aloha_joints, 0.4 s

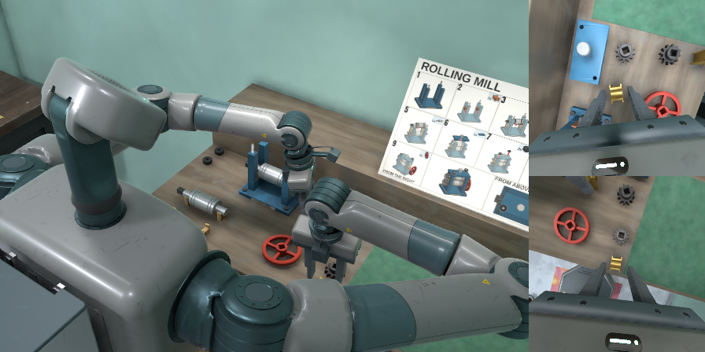R joints 76 45 -83 140 -109 94 84, 449 -176 79, 17 3 -98, 16 -99 0, 51. L joints 78 16 -87 91 -103 77 7, 636 -42 38, 8 -21 -97, -92 -38 0, 51. Torso joints 709. Base. Camera -285 -490 1008, 65 42 -64, 55 -84 1
[1.367, 0.284, -1.510, 1.586, -1.799, 1.347, 0.118, 0.40, 1.331, 0.787, -1.454, 2.450, -1.904, 1.649, 1.468, 0.39, 0.709, 0.000, 0.000, 0.000]

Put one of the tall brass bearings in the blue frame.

[1.364, 0.282, -1.513, 1.584, -1.804, 1.344, 0.120, 0.40, 1.331, 0.787, -1.454, 2.450, -1.904, 1.649, 1.468, 0.39, 0.709, 0.000, 0.000, 0.000]
